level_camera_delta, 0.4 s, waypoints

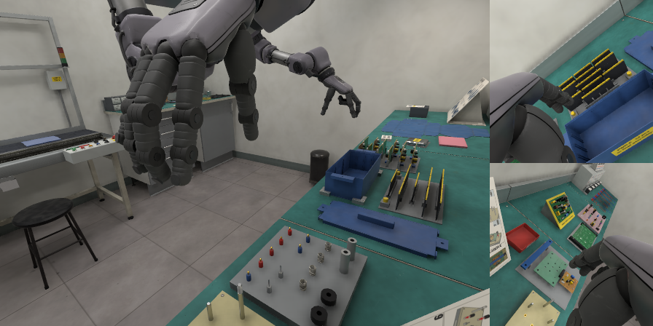R -28 64 215, 0 100 0, -53 0 -85, 96, tips 15 -12 123, 26 105 124, 5 106 125, -16 106 122, -40 102 103. L 342 178 922, 0 100 0, -79 0 62, 96, tips 15 12 123, 26 -105 124, 5 -106 125, -11 -40 68, -27 -37 64. Base. Camera 427, -2 36 93, 100 6 0

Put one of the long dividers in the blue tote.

R500500500t500500500i500500500m500500500r500500500l500500500 L515501483t500497501i500502501m500503500r500501498l500499496
